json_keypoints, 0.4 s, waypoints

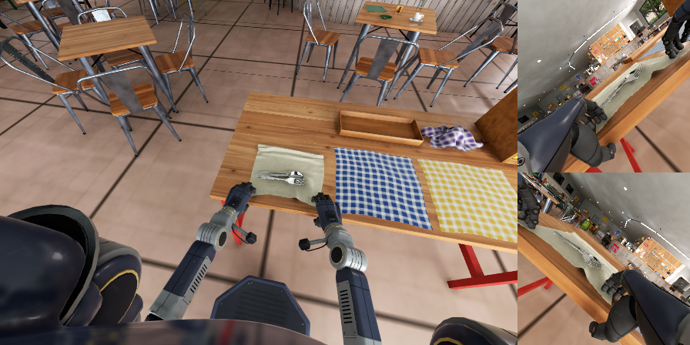R 439 -133 -4, 43 9 -90, 88 19 44, 60, tips 15 10 124, 21 84 125, 4 86 125, -13 82 121, -27 83 111. L 435 121 -4, 49 -10 -87, -85 18 -50, 46, tips 15 -20 124, 21 -81 126, 4 -82 125, -12 -77 122, -28 -79 109. Base. Head 12 54. Camera 102 15 660, 57 12 -81, 20 -98 0
{"right": {"points": [386.5, -143.4, 103.7, 403.6, -140.0, -21.5, 473.5, -125.2, 13.8], "thumb": [15.3, 10.5, 124.2], "index": [20.6, 84.4, 125.0], "middle": [3.7, 86.1, 124.8], "ring": [-12.6, 82.2, 121.2], "little": [-26.8, 82.5, 111.0]}, "left": {"points": [376.6, 132.5, 99.9, 407.2, 126.6, -20.7, 463.5, 114.7, 12.5], "thumb": [15.3, -20.2, 123.8], "index": [21.2, -80.8, 125.5], "middle": [3.7, -82.4, 125.2], "ring": [-12.4, -76.8, 121.6], "little": [-27.7, -78.6, 109.3]}, "base": [0.0, 0.0, 0.000], "head": [0.201, 0.949]}

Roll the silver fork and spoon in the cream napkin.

{"right": {"points": [367.9, -145.2, 95.8, 403.0, -138.0, -23.4, 457.6, -126.5, 11.6], "thumb": [15.3, 17.0, 124.2], "index": [20.6, 76.5, 125.0], "middle": [3.6, 76.5, 124.9], "ring": [-12.6, 74.7, 121.3], "little": [-27.1, 90.9, 109.0]}, "left": {"points": [365.0, 133.2, 92.1, 406.5, 124.4, -23.5, 452.4, 114.5, 7.3], "thumb": [15.4, -24.0, 123.7], "index": [21.3, -73.7, 125.6], "middle": [3.7, -76.8, 125.3], "ring": [-12.4, -73.6, 121.6], "little": [-27.7, -75.9, 109.3]}, "base": [0.2, 0.0, 0.000], "head": [0.199, 0.949]}
